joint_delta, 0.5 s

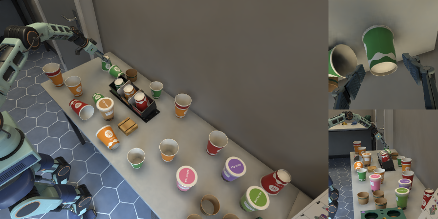R joints -38 70 -4 51 -35 38 -111, 727 375 90, 57 -7 -82, 12 99 0, 84. Torso joints 407. Base. Camera 175 -659 915, 49 40 -78, 69 -72 6

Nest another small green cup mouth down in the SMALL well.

R502519501482500499500469 B500500500
